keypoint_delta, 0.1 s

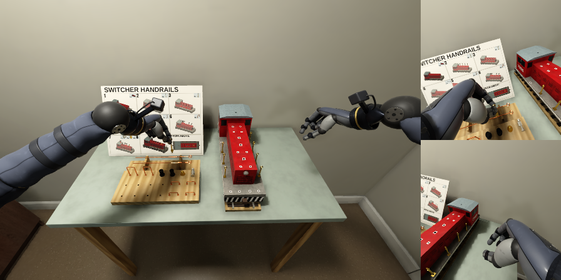R 309 361 452, -50 86 7, -2 -9 100, 4, tips 15 32 125, 16 60 125, 6 43 74, -10 40 66, -21 39 59. L -140 389 452, 40 91 8, 11 4 -99, 0, tips 15 -41 124, 16 -55 126, 6 -44 66, -10 -41 59, -21 -41 54. Base. Camera 1374, 0 65 76, 100 0 0

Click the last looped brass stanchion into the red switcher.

R500500500t500500499i500500500m500500499r500500500l500500500 L532495515500500500500500500t501494498i501505498m500500500r500500500l500500500 B500500500
